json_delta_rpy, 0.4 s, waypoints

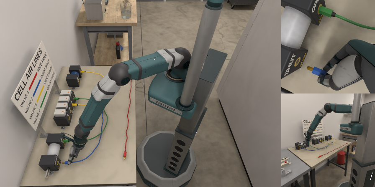R 369 615 50, -3 82 -58, 32 -54 -78, 4, tips 15 33 124, 16 60 125, 6 45 63. Base. Camera -170 784 1107, 33 -57 -75, -86 -52 1

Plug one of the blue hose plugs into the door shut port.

{"arm": {"position": {"x": 12.2, "y": 6.3, "z": -1.4}, "rotation": {"roll": 0.2, "pitch": -0.1, "yaw": -0.2}, "grip": 0.00, "thumb": {"thumb_x": 2.1, "thumb_y": 11.4, "thumb_z": -3.2}, "index": {"index_x": 1.0, "index_y": -10.1, "index_z": -3.0}, "middle": {"middle_x": 0.0, "middle_y": 1.0, "middle_z": -1.0}}}
